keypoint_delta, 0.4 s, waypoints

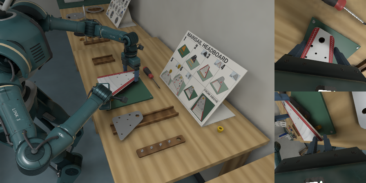R -146 635 728, -7 71 70, 5 71 -70, 21. L -37 639 930, -2 100 0, 60 1 -80, 93. Base. Camera 1541, 0 63 77, 100 0 0

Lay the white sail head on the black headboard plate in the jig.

R499502500503503498502497505 L499499501497500506506501492 B500500500
